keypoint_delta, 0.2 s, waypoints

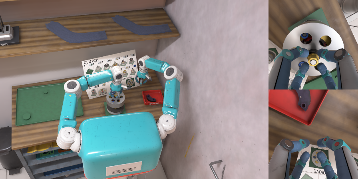R 175 1428 1313, -1 100 0, -99 -1 14, 24, tips 0 -19 123, 19 0 123, 0 19 123, -19 0 123. L -10 1371 1130, 0 100 0, 44 0 -90, 27, tips 0 20 123, 20 0 123, 0 -20 123, -20 0 123. Base. Camera 1555, 6 75 65, 100 -9 0

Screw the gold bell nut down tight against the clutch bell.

R500500500505500499496500501t500500500i499500500m500500500r500500500 L500499500522501513479501487t500500500i501500500m500500500r499500500 B500500500
